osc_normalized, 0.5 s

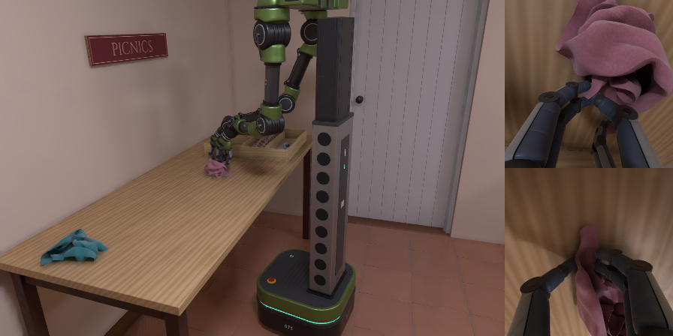R 573 -35 17, -1 3 -100, -99 -16 1, 23, tips 0 -24 146, 12 18 147, -12 15 147. L 476 46 43, 7 -5 -100, 95 30 5, 0, tips 0 2 145, 12 -6 147, -12 0 147. Base. Camera -659 1671 726, 48 -81 -34, -87 -50 -3

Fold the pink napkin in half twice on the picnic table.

[0.000, 0.000, 0.000, 0.000, 0.000, 0.000, 0.92, 0.000, 0.038, 0.001, 0.000, -0.043, 0.001, 0.000, -0.050, 0.002, 0.000, 0.000, 0.000, 0.000, 0.000, 0.000, 1.00, 0.000, 0.000, 0.000, 0.000, 0.000, 0.000, 0.000, 0.000, 0.000, 0.000, 0.000, 0.000]
